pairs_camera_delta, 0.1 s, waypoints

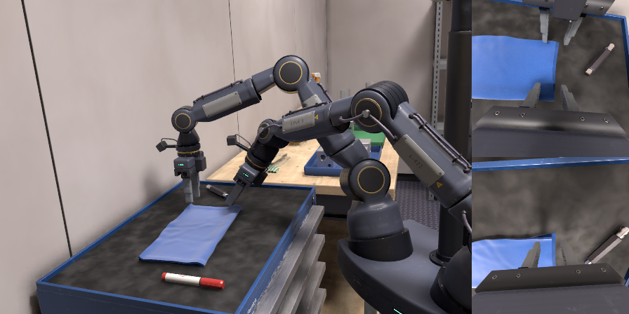R -125 111 1308, 7 97 23, 31 -24 92, 41. L -8 113 1263, -48 78 41, 31 -28 91, 41. Camera 491, -7 -96 -27

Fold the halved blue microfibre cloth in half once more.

R: position x=+0 y=+4 z=+0 rotation rx=+0.0 ry=+0.4 rz=+0.1 | L: position x=+2 y=+2 z=+4 rotation rx=+0.1 ry=+0.2 rz=-0.1
